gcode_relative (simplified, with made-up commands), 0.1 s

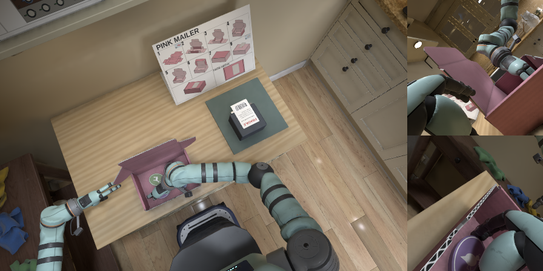R 380 80 885, 0 2 -100, -2 100 2, 66, tips 13 0 105, 18 75 107, 3 83 105. L 461 239 976, 9 -61 -79, -12 78 -62, 81, tips 12 10 103, 18 -89 104, 2 -90 105. Base. Camera 262 -54 1940, 24 -12 -96, -45 -89 0

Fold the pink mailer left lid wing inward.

T1 G91 G1 X0.0 Y0.0 Z0.0 A0.0 B0.0 C0.0 S51.5
T2 G91 G1 X-1.8 Y-1.4 Z0.1 A0.0 B0.0 C0.0 S80.2
T2 M100 (middle) 1.3 0.0 0.2
